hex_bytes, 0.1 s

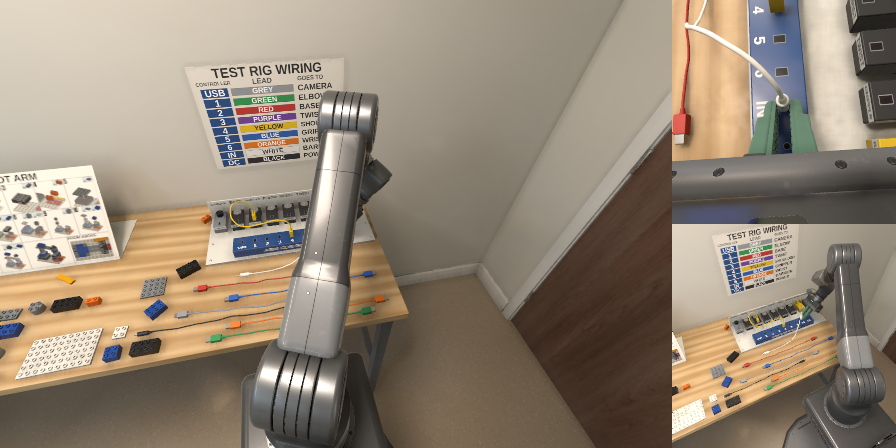R -18 689 706, -62 77 -12, -20 0 98, 11. Base. Head -12 44. Camera 755, 0 70 72, 100 0 0

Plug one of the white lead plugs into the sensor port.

7ED7F8815800800800FFF800800800800800
